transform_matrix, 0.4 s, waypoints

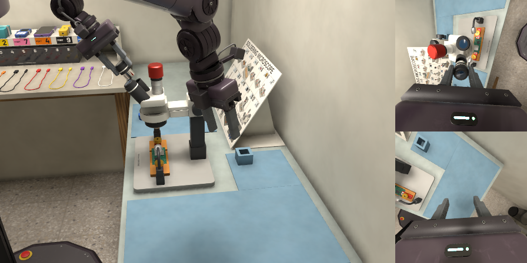R 619 -200 266, 26 0 -97, 57 -81 15, 60. L 385 112 315, 57 -2 -82, -82 2 -57, 35. Base. Camera 478 -889 655, 10 86 -49, 99 -12 -1
right matrix: 0.783 0.566 0.258 0.619 0.585 -0.811 0.004 -0.200 0.211 0.148 -0.966 0.266; gripper: 0.060
left matrix: -0.030 -0.819 0.574 0.385 -1.000 0.025 -0.017 0.112 0.000 -0.574 -0.819 0.315; gripper: 0.035
base: 0.000 0.000 0.000

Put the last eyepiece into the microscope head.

left matrix: -0.030 -0.819 0.574 0.392 -1.000 0.025 -0.017 0.111 -0.001 -0.574 -0.819 0.304; gripper: 0.018
